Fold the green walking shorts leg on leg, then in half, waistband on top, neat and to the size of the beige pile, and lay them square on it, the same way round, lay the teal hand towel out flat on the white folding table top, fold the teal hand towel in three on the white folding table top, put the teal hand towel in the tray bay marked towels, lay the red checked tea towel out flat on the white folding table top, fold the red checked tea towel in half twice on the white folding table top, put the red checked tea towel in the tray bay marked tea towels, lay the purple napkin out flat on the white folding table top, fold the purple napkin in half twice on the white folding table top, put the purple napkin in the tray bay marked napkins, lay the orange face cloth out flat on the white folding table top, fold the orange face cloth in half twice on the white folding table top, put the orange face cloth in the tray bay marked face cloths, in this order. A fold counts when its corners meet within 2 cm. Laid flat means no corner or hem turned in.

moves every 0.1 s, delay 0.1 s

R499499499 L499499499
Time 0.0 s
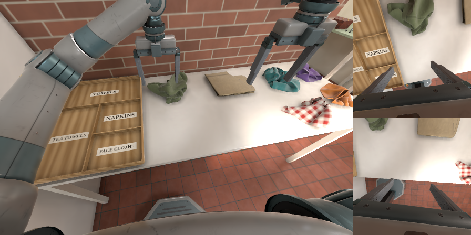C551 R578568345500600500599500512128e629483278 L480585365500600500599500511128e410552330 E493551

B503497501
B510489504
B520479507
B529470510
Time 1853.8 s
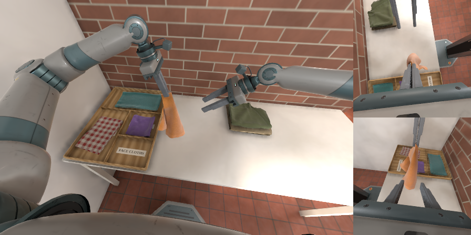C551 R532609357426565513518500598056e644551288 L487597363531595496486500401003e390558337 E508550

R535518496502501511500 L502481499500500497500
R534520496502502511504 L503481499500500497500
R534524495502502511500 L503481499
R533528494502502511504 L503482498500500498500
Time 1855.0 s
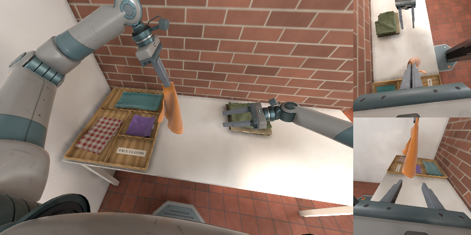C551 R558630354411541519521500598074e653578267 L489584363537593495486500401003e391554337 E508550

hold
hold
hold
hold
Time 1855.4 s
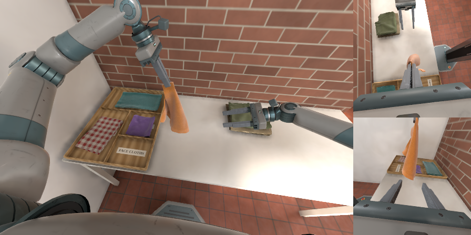C551 R558631354411541519521500598070e653578267 L489584363537593495486500401003e391555337 E508550

hold
hold
L498499499
hold
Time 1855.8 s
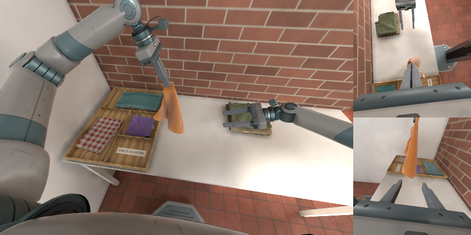C551 R558631354411541519521500598070e653578267 L489584363537593495486500401003e391555337 E508550

hold
hold
hold
hold
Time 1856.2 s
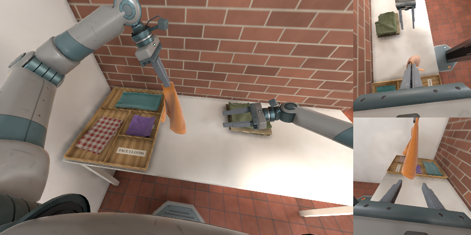C551 R558631354411541519521500598070e653578267 L488584363537593495486500401003e390555337 E508550

hold
hold
hold
hold
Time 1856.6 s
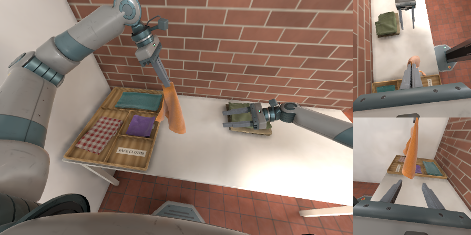C551 R558631354411541519521500598070e653578267 L488584363537593495486500401003e390555337 E508550

hold
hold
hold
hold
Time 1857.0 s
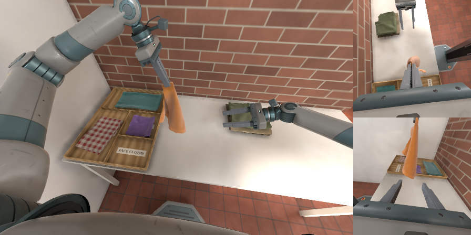C551 R558631354411541519521500598070e653578267 L488584363537593495486500401003e390555337 E508550

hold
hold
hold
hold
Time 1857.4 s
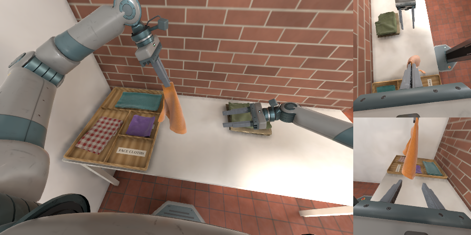C551 R558631354411541519521500598070e653578267 L488584363537593495486500401003e390555337 E508550

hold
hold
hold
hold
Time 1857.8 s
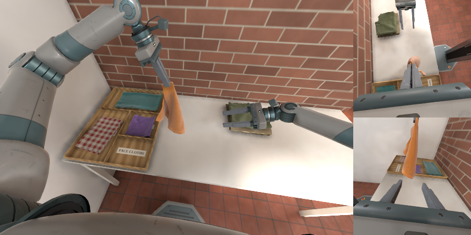C551 R558631354411541519521500598070e653578267 L488584363537593495486500401003e390555337 E508550

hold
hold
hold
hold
